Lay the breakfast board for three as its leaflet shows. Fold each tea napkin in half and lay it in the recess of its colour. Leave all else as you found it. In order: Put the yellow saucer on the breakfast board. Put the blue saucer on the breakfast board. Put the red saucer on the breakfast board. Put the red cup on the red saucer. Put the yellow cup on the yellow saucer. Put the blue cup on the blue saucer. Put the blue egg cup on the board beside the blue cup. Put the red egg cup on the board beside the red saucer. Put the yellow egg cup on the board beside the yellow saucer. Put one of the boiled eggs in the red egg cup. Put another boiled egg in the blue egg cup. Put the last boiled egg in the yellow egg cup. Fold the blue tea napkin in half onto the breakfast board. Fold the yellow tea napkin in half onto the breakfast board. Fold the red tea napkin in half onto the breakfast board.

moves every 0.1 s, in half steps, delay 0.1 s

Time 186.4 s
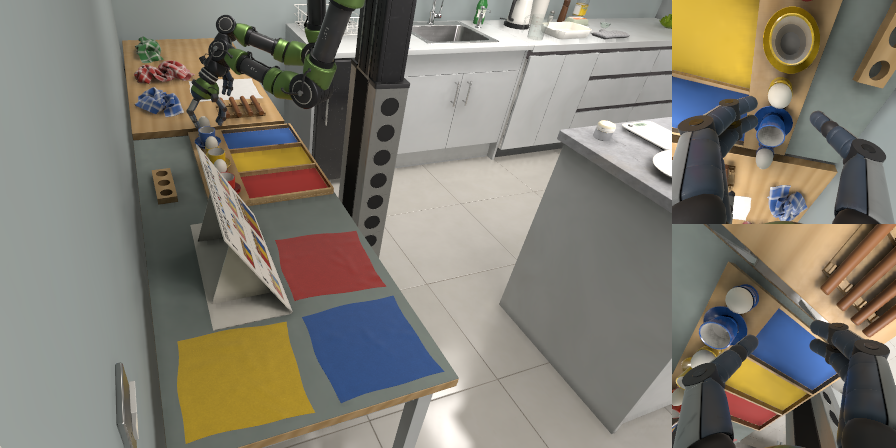C537 R404680681500600500541500591057t500462646i512537647m488536647e495634675 L404681624502600503417503445058t500538646i512463647m488463647e490631586

L492494477511452491500
L492498477511452491500
L491496478512452493500
L492498477513452494500
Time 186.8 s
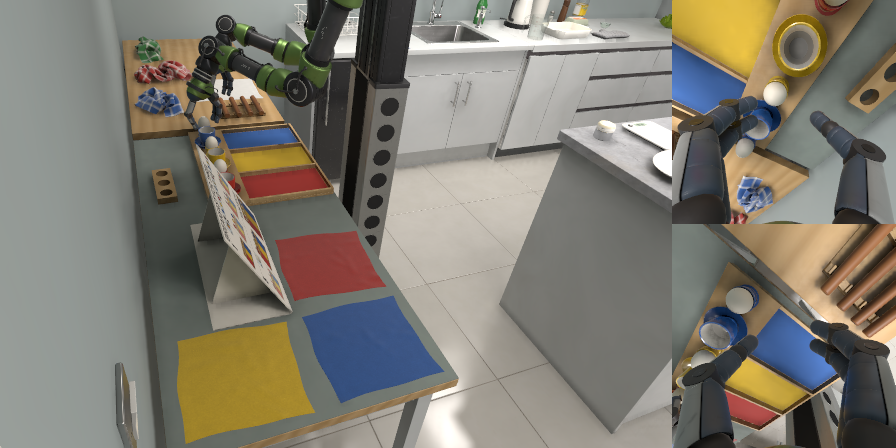C537 R404680681500600500541500591057t500462646i512537647m488536647e495634675 L402680620505599510435511425058t500538646i512463647m488463647e487630586

L492498477515452494500
L495498478515452496500
L492498477514452496500
L495498478514452498500
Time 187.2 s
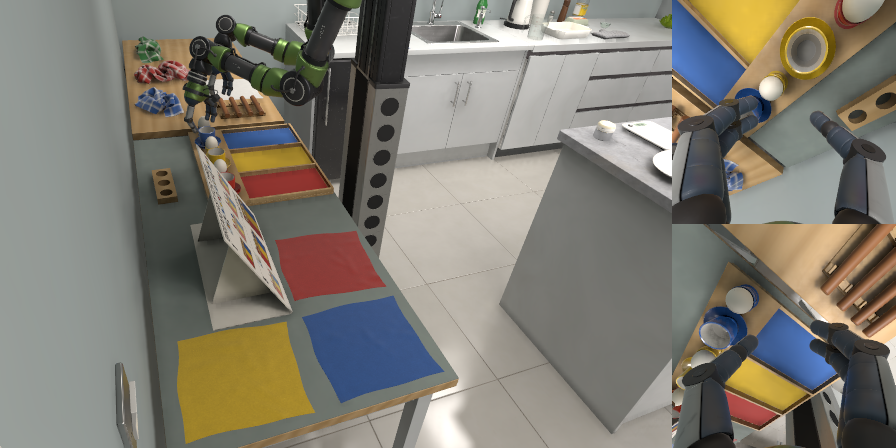C537 R404680681500600500541500591057t500462646i512537647m488536647e495634675 L401680617503598520458519411058t500538646i512463647m488463647e484629585

L492498477514452498500
L495498478514452498500t500499500i500501500
L495498478513452499500
L493498479513452501500
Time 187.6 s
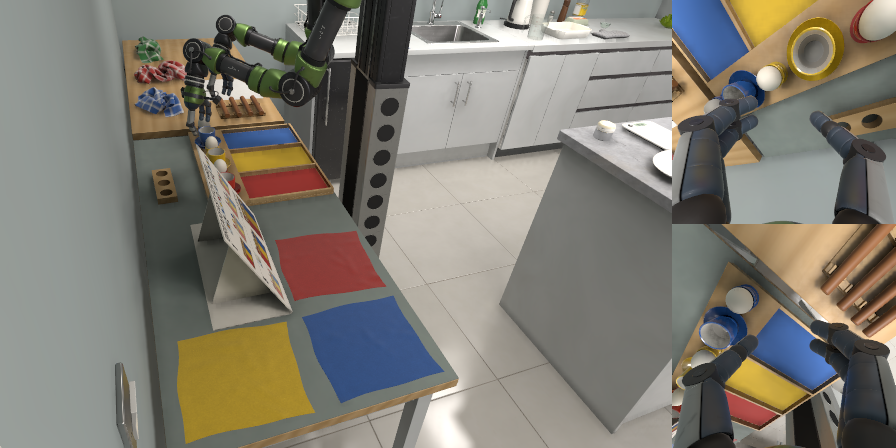C537 R404680681500600500541500591057t500462646i512537647m488536647e495634675 L399680614498596528484527405057t500538646i512463647m488463647e483629583

L495500478513452501500
L494500476513452501500
L496500476512452502500
L497498477512452503500m500501500
